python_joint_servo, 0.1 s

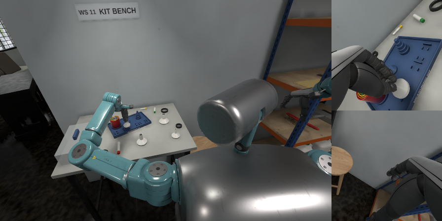R joints 134 89 -62 125 -82 102 -143, 415 -386 223, 0 0 -100, 100 0 0, 96, tips 15 -12 123, 21 106 124, 4 106 125. L joints 98 67 -59 88 72 -76 22, 641 442 90, 0 -2 -100, -100 -7 1, 0, tips 15 -40 125, 24 -52 125, 7 -53 125. Torso joints 109. Base. Camera -119 222 616, 84 -3 -53, -7 -100 -4
right.servo_j([2.333, 1.556, -1.089, 2.189, -1.422, 1.782, -2.494])
right.gripper.move(0.096)
right.move_thumb(0.015, -0.012, 0.123)
right.move_index(0.021, 0.106, 0.124)
right.move_middle(0.004, 0.106, 0.125)
left.servo_j([1.712, 1.174, -1.023, 1.533, 1.255, -1.326, 0.384])
left.gripper.move(0.000)
left.move_thumb(0.015, -0.040, 0.125)
left.move_index(0.024, -0.052, 0.125)
left.move_middle(0.007, -0.053, 0.125)
torso.move(0.109)
base.move(0.000, 0.000, 0.000)

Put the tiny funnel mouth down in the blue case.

right.servo_j([2.335, 1.555, -1.087, 2.187, -1.421, 1.784, -2.494])
left.servo_j([1.777, 1.021, -1.066, 1.337, 1.118, -1.346, 0.470])
left.move_thumb(0.015, -0.045, 0.123)
left.move_index(0.023, -0.049, 0.124)
left.move_middle(0.007, -0.051, 0.124)
